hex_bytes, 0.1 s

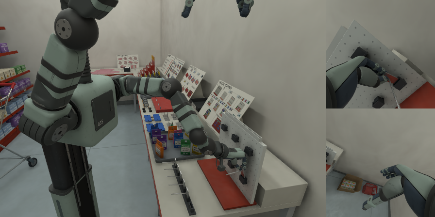R 89 -32 373, 0 100 0, 96 0 -28, 81, tips 13 -10 103, 18 89 104, 3 89 105, -11 90 102. L 333 540 656, 42 91 6, -89 42 -18, 0, tips 12 -32 104, 19 -43 106, 5 -44 106, -9 -36 47. Base. Camera 1523, 0 38 93, 100 0 0

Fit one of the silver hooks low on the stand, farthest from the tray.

7FD8068038008008000008008008008008008008008008008008008007FA8058117DB81E801FFF800800800800800800800800800800800800800800800
